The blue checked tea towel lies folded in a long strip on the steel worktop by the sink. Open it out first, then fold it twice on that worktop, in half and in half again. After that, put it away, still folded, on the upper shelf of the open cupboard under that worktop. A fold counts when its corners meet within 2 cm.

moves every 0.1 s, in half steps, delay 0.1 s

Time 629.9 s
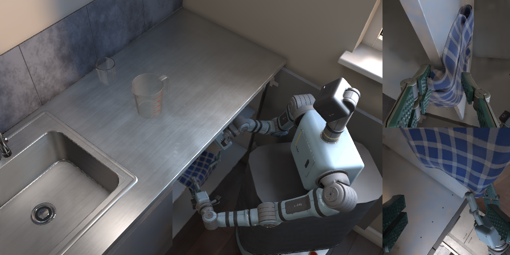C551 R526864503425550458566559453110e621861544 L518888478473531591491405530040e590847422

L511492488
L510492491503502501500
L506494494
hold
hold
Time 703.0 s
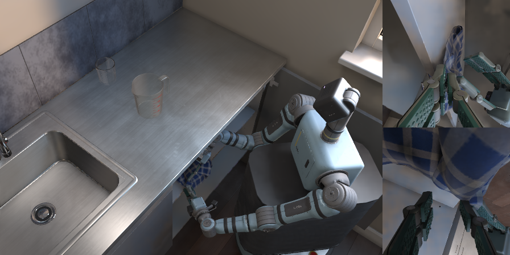C551 R508876485446571454583535456041e594859518 L512884470465526590490403524001e587845417

R503518501
R502518499
R502518499
R500516500
R500516500
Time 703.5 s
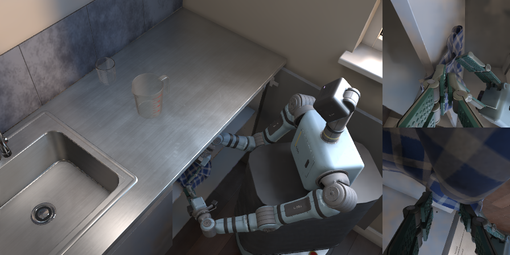C551 R508881485446571454583535456041e596860518 L512884470465526590490403524001e587845417

hold
hold
hold
R500502500
hold
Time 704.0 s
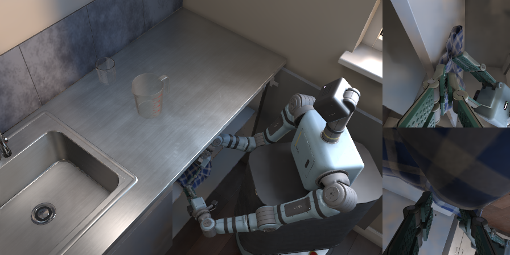C551 R508883485446571454583535456040e596860518 L512884470465526590490403524001e587845417

hold
R500504500
hold
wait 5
R500504500
hold
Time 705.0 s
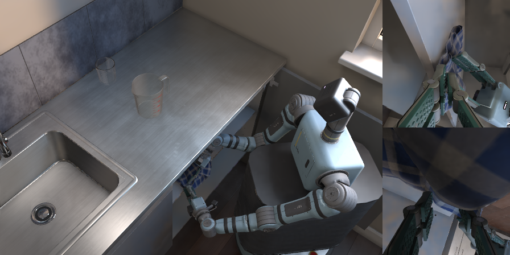C551 R508883485446571454583535456040e596860518 L512884470465526590491403524001e587845417

hold
hold
L500496500500500500521
L501492502
L499488503
L500490500500502500520
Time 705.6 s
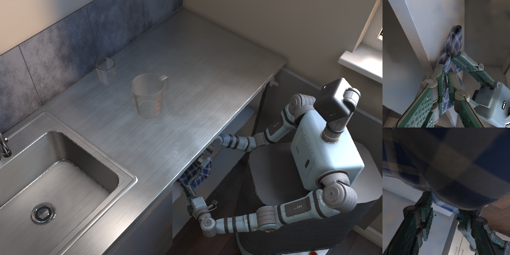C551 R508883485446571454583535456040e596860518 L512883470465526590491403524010e588846417

R500504500 L504492492
L508496485500502500500
L510498480500504500500
L510498480
L510496480500504500500
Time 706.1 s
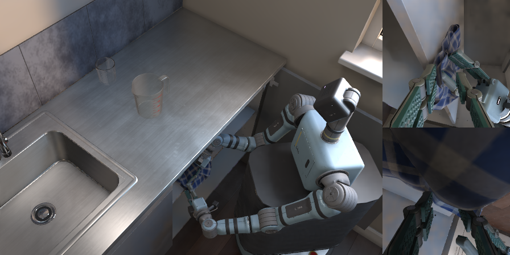C551 R508883485446570454583535456040e596860518 L513881467467526591491404525030e589847416

L510498480500504500511
L509504482
L510510486
L511512488
L510514491500500500510
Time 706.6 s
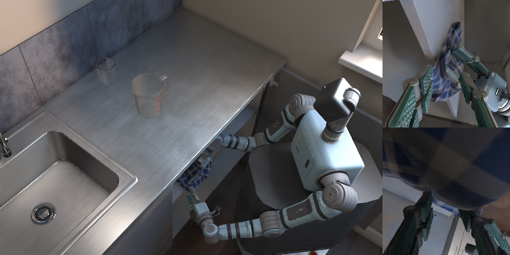C551 R508883485446570454583535456040e596860518 L516881462469526591492404525041e591849413

L507518496500498500500
L503522503500496500500
L500524506500496500500
L500524506500496500500
L499516503
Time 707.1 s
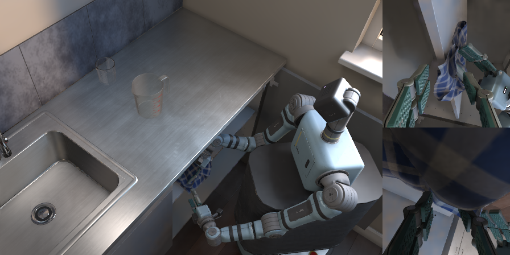C551 R508883485446571454583535456040e596860518 L518886462467526591491403525051e593850413

hold
hold
L500500500
hold
hold
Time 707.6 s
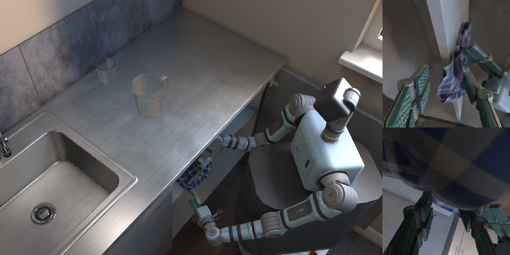C551 R508883485446571454583535456040e596860518 L518888462466526590491403525051e592850413

L500504500498502513500
L502508499493506525500
L503510497493506530500
L503510497493506532500
L504510499491508532500
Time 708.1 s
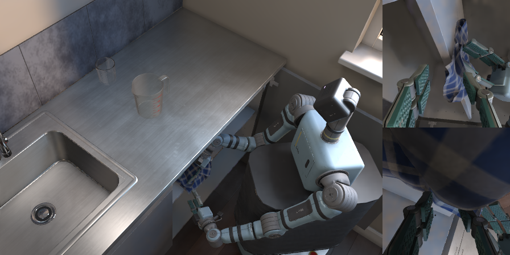C551 R508883485446571454583535456040e596860518 L518890462465523591509404528051e592850413

L504510499491508532500
L503510497491506530500
L503510497493506530500
L504510499491508530500
L504510499492508528500
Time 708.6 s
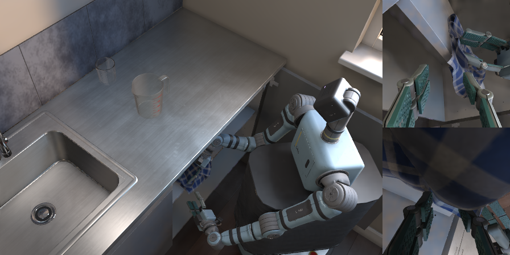C551 R508883485446571454583535456040e596860518 L519892461464520591538414533051e590848412

L501506497495504516500
hold
L500502500498500501500
hold
hold
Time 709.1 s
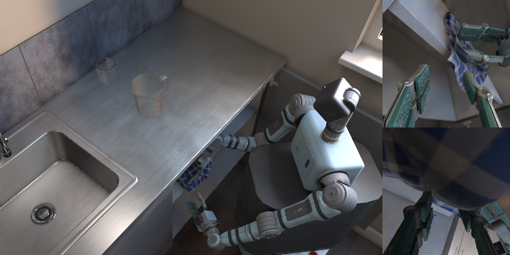C551 R508883485446571454583535456040e596860518 L520893461465519592548420535051e587845411

hold
R503506501
R504506501
R506504498
R508504498
R508504498
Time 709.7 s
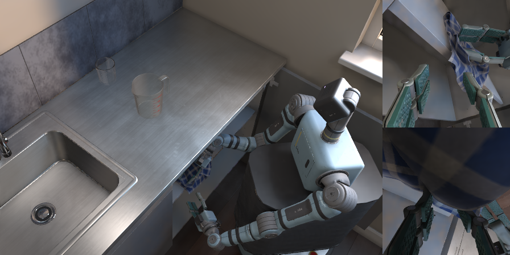C551 R509883485446570454583535456039e597860518 L520893461465519592548419535051e588846411

R508504498
hold
hold
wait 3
R500504500
L498498501501500497500
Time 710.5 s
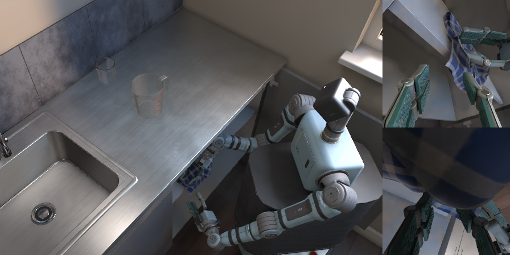C551 R510883484446571454583535456039e598861517 L520893461465519592548419535051e588846411

L496496499506498486500
L491494499509494474500e494494500
L489494497509494468500
L489492499509494468500e500502500
L489492497509494468500e504504501
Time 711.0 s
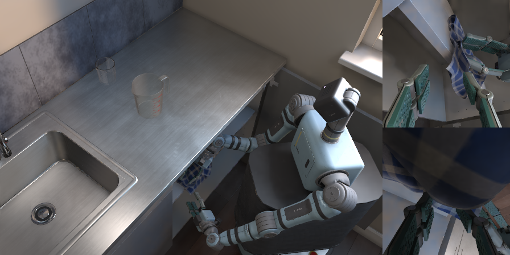C551 R510883484446570454583535456039e598861518 L518892461465520591534412532051e586843411

R500504500 L491494499509494468500e500500500
L489492499509492470500e494492500
L489492499509492470500e492490501
L489492497507494470500e489488499
L489494499506494473500e487486500
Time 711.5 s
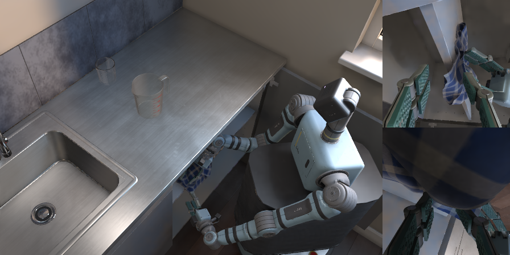C551 R510883484446570454583535456039e598861518 L516890461465522591505403526051e585843411

L487494511503494484500e489486506
L485496519500494494500
L484498522e487480512
L483496520498496501500e483480512
L486498521497494499500e500500515
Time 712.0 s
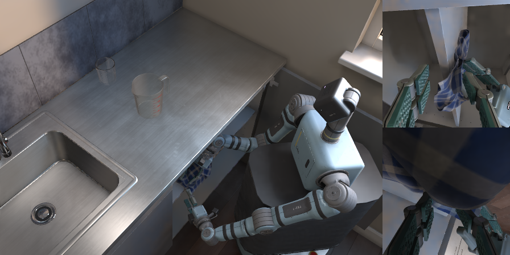C551 R510884484446570454583535456039e598861518 L512889463464525590491403523051e581839412

L487494519497494499495e516518516
L490488509498498501500e518520509
L494484502500502500500e512516505
L498482501e513516502
L500480500500502500495e515518502
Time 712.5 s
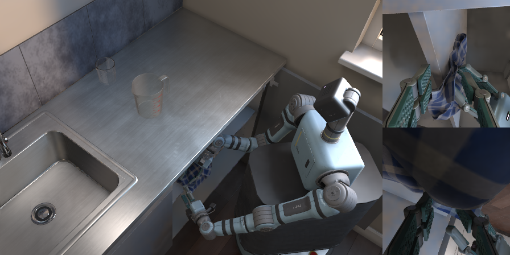C551 R510884484446570454583535456039e598861518 L510886467462526589490403524046e583841415

L503478501501502502500
L504482501
L503482503502502499500
L501482504502504499500
L501490502
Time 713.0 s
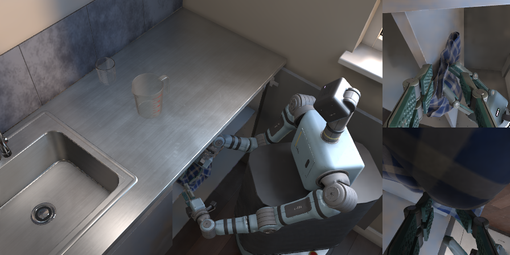C551 R510884484446570454583535456039e598861518 L510881467464526589490404524041e587845416

hold
hold
hold
L500504500
L500510500503498501500
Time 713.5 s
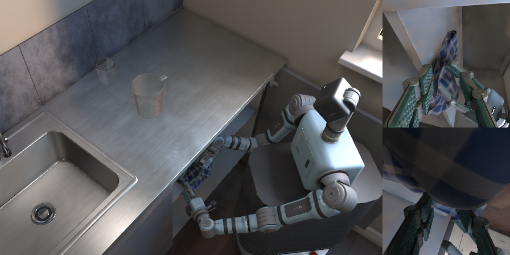C551 R510884484446570454583535456039e598861518 L510880467465526590491403524041e587845416

L502514499
L502514499502496499500
L502514499
L503512501501498502500
L503508503501498502500
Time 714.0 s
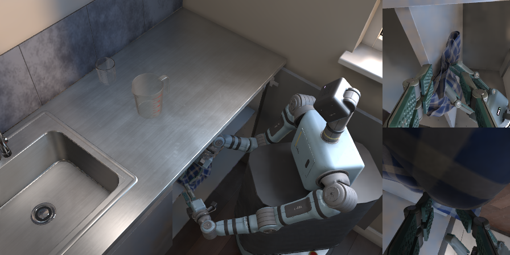C551 R510884484446570454583535456039e598861518 L511883467463524590490403522041e587845416

L506504505503498501500
L508502506
L508502506502498499500
L506500506502498499500
L506498506
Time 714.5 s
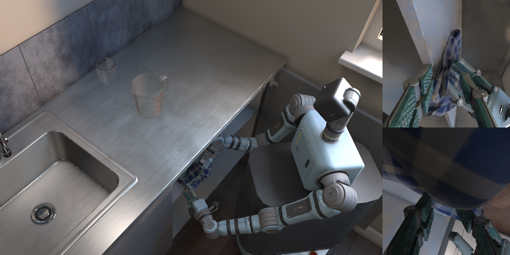C551 R510884484446570454583535456039e598861518 L512884468461523589491403521041e590848417

L506498506
L504498507
L501498504
hold
hold
hold
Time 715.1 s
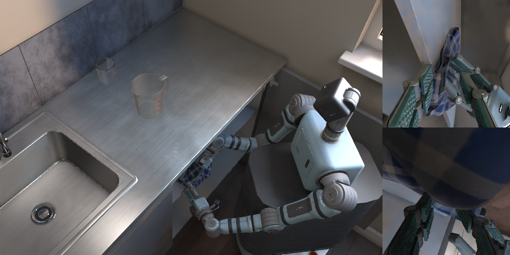C551 R510884484446570454583535456039e598861518 L513883470461522589491402520041e592850418

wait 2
L496500493498500501500
L489502487497502499500
L486502483497502499500
L486502483497502499500
L492504482496504499500
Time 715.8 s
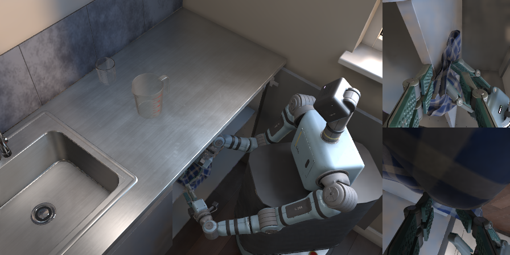C551 R510884484446570454583535456039e598861518 L511883467462523589491403521041e589847416

L495506478496506499500
L498508475497508499500
L499508477497506499505
L503512484
L508520491496498499500
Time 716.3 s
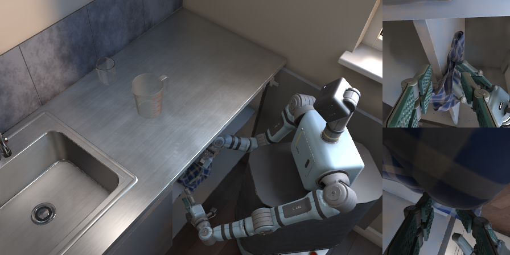C551 R510884484446570454583535456039e598861518 L511885461466525591492403524046e582839412

L510524493497496497500
L511522494497496499500
L506514498
hold
hold
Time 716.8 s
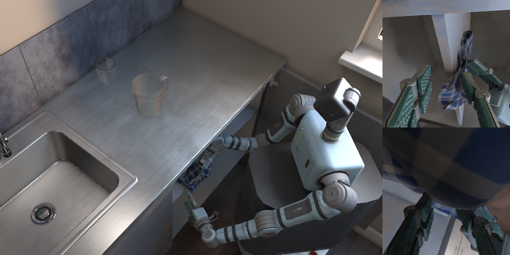C551 R510884484446570454583535456039e598861518 L513890460464527589490404526046e585843411

L500500500
hold
hold
R498498501
hold
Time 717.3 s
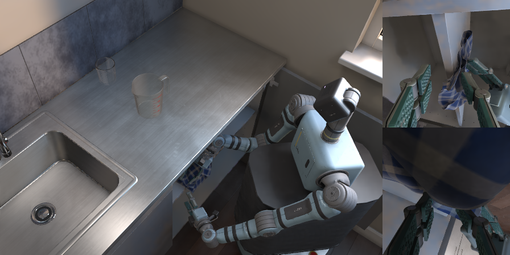C551 R510883484446570454583535456039e598861518 L513890460464527589490404526046e585843411

R498494501
R498492501
R498490501
R499488503499498498500
R501480504
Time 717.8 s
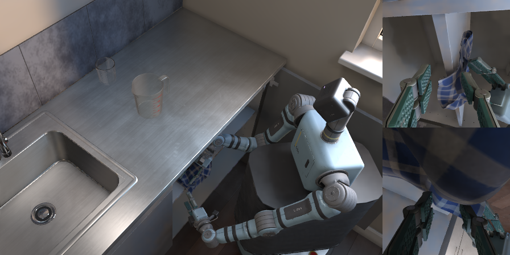C551 R510882485446571454583535456041e598861518 L513890460464527589490404526046e585843411

R501472504500500500500
R501468504
R499470504
R499480503
hold
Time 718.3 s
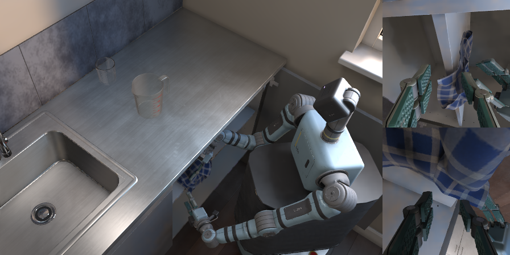C551 R510875486446571454583535456041e595859519 L513890460464527589490404526046e585843411

hold
hold
R521488514501500508500
R541476529502500518500
R549468537502500525500
R548472533502498525500
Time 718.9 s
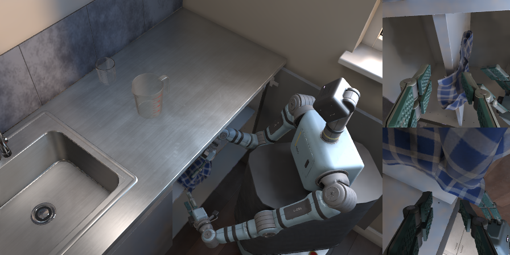C551 R514872489442568455581540456041e600861522 L513890460464527589490404526046e585843411

R538486515505494523500
R529500497508488527500
R524506490511486528500
R524506490511486528500
R524506490511486528500
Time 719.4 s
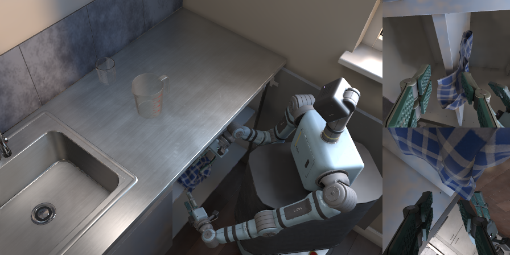C551 R524869492431555454571560464041e616865529 L513890460464527589490404526046e585843411

R524508488511486528500
R524508488509486529500
R524508488509484529500
R524506490511486528500
R522506491510486526500
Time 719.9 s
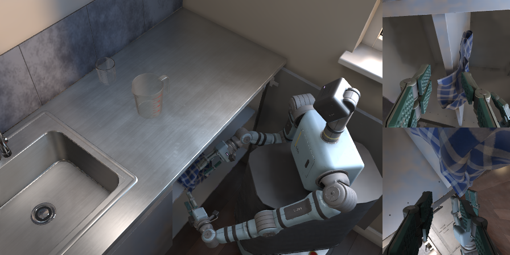C551 R530870489424541449557580480041e630866529 L513890460464527589490404526046e585843411

R515504493505492515500
hold
hold
hold
L497502503501496491510
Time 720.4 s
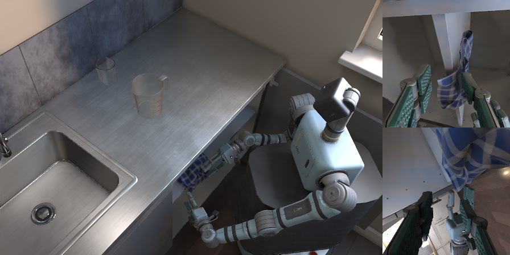C551 R533871488423534447548587487041e635865529 L513890460464527589490404526046e585843411

L494506506503492484500
L492508509505490482500
L493506511505490482500
L490504520504490486500
L488502529502492493500
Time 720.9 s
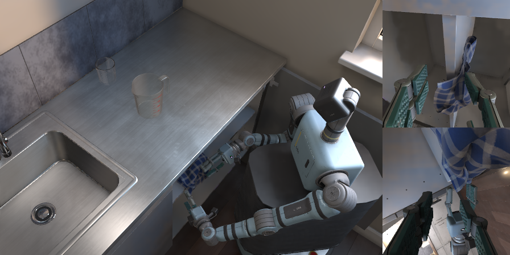C551 R533871488423534446548587487041e635865529 L512891462462529588477405522056e585843413

L486500536501494496500e477472520
L487498531501494497485e480476517
L494496521e500498513
L503494503499502503500e518520505
L507492496500504506500e523526499
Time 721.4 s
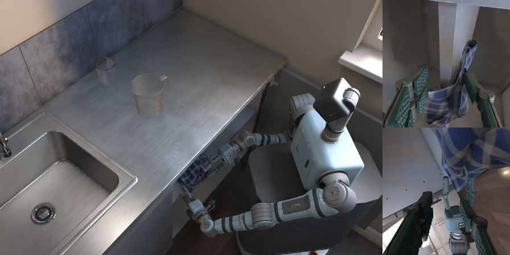C551 R533871488423534446548587487041e635865529 L509891469459529586472406518048e582839417

L508492493500504506481e522526497
L509492495499506511500
L508494498497506516500
L508496498495506518500
L508496498497508516490
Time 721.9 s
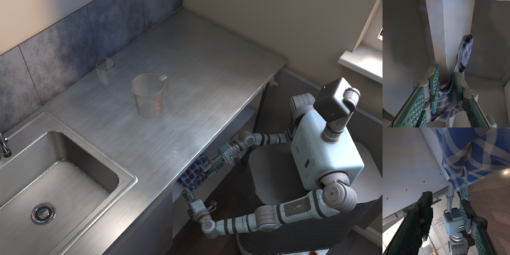C551 R533871488423534446548587487041e635865529 L511889468460527588481404521022e587844417

L506500498497506509490
L504506499499502504493
L502508499500500500494
L500508500500500500495
L500506500
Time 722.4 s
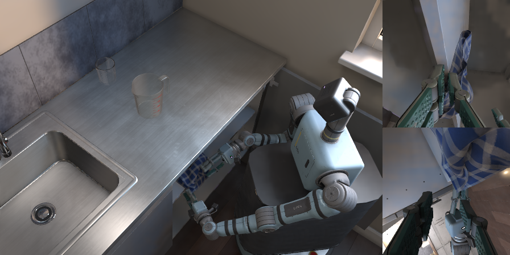C551 R533871488423534446548587487041e635865529 L512890468461526588489403524002e586844416

hold
hold
hold
hold
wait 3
L500490500503500501500
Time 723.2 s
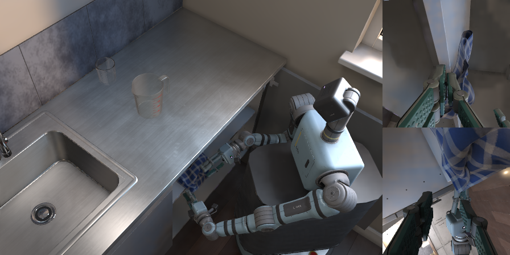C551 R533871488423534446548587487041e635865529 L512890468461526588489404524002e585843416

L499480498505502503500
L499476498505504503500
L498474501505502503500
L497472503508502504500
L495472506510502505500
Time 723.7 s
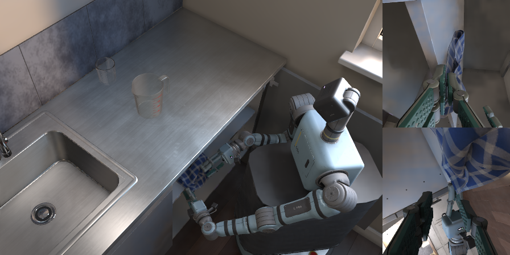C551 R533871488423534446548587487041e635865529 L512885468462523590491403521002e586844416

L494470506512502505500
L496474508512502505500
L497482505
hold
hold
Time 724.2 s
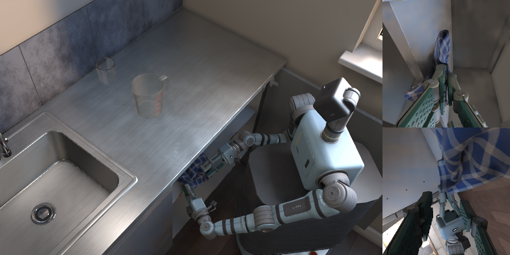C551 R533871488423534446548587487041e635865529 L510879469463514592495401513002e584842416

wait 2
L504498507500502500500
L509496514
L510496520502502499500
L510496520502502499500
L510496518
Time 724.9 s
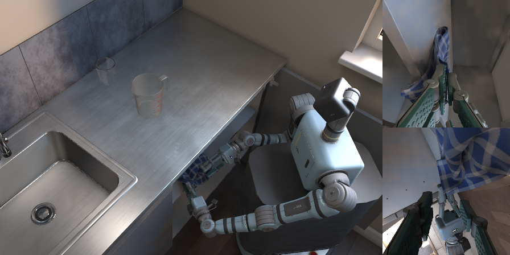C551 R533871488423534446548587487041e635865529 L512879472464514592495401513002e586844417

L509498516500502500500
L507504510497502499500
L505512503496502499500
L503518497493500498500
L501520496492500496500
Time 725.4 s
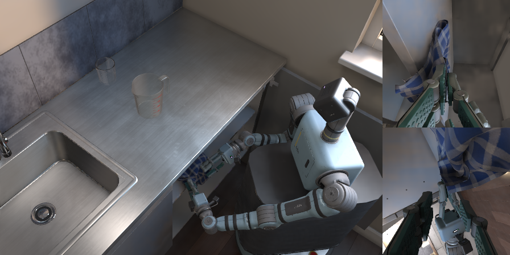C551 R533871488423534446548587487041e635865529 L514880475466515593494401514002e588846419

L501518496492500496500
L501516496493500498500
L501512497494500500500
hold
hold
